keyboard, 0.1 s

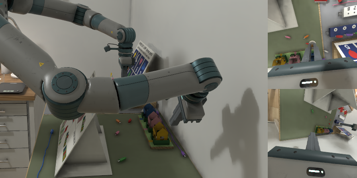R 147 391 950, -15 76 64, -17 -65 74, 0. L -27 460 1486, 0 100 0, -14 0 99, 11. Base. Camera 1412, 1 29 96, 100 -5 0

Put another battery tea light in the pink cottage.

L> d9 f1 s11 x2
